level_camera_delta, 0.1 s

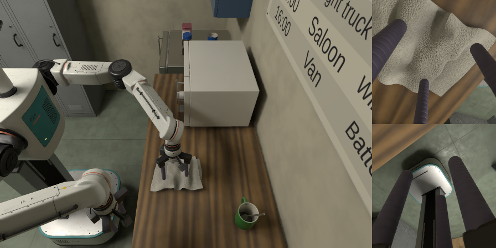R -248 831 284, 0 100 0, 26 0 -96, 58. L -48 914 521, 2 99 -16, -77 -9 -63, 98. Camera 1842, 0 75 66, 100 0 0

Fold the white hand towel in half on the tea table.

R500500500 L501497517503484502497
